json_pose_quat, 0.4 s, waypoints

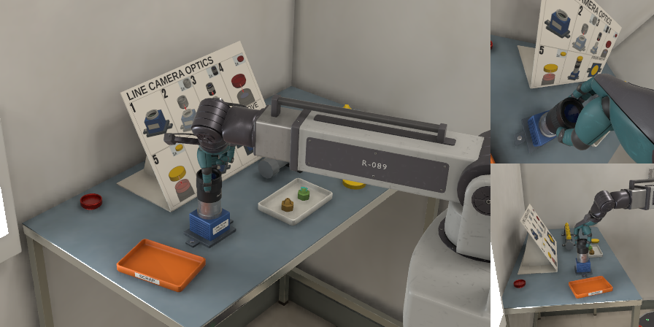R 646 -11 146, 1 0 -100, 47 -88 0, 47, tips 16 15 122, 24 77 123, 6 78 123, -7 29 64, -17 31 56. Camera -175 1270 1079, 43 -75 -51, -87 -50 1
{"arm": {"position": [0.646, -0.011, 0.146], "rotation": [0.000, -0.971, -0.240, -0.005], "gripper": 0.047, "thumb": [0.016, 0.015, 0.122], "index": [0.024, 0.077, 0.123], "middle": [0.006, 0.078, 0.123], "ring": [-0.007, 0.029, 0.064], "little": [-0.017, 0.031, 0.056]}}

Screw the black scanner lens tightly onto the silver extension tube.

{"arm": {"position": [0.645, -0.010, 0.146], "rotation": [-0.001, -0.996, -0.094, -0.002], "gripper": 0.032, "thumb": [0.017, 0.039, 0.116], "index": [0.023, 0.063, 0.121], "middle": [0.006, 0.063, 0.119], "ring": [-0.008, 0.029, 0.062], "little": [-0.017, 0.031, 0.057]}}
